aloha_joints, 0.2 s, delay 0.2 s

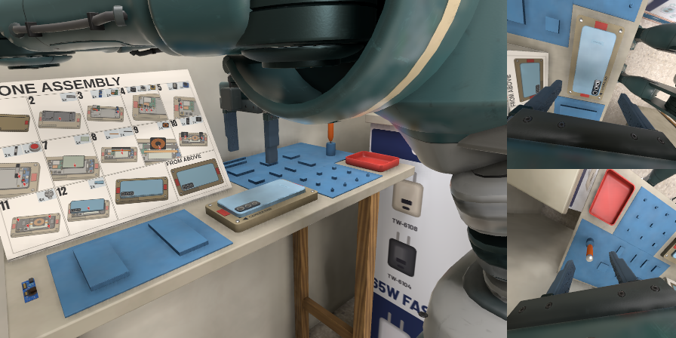R joints 92 58 -84 95 -88 98 -3, 478 -318 160, 0 0 -100, -65 76 0, 64. L joints 91 29 -89 119 -89 91 1, 352 61 119, 0 0 -100, -100 -1 0, 104. Torso joints 384. Base. Camera -116 395 271, 77 -56 -31, -60 -80 -6
[1.595, 0.503, -1.559, 2.075, -1.545, 1.581, 0.014, 0.95, 1.611, 1.016, -1.463, 1.664, -1.535, 1.709, -0.060, 0.58, 0.384, 0.000, 0.000, 0.000]

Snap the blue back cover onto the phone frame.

[1.610, 0.698, -1.531, 2.216, -1.511, 1.605, -0.039, 0.95, 1.636, 1.043, -1.445, 1.719, -1.510, 1.745, -0.028, 0.94, 0.384, 0.000, 0.000, 0.000]
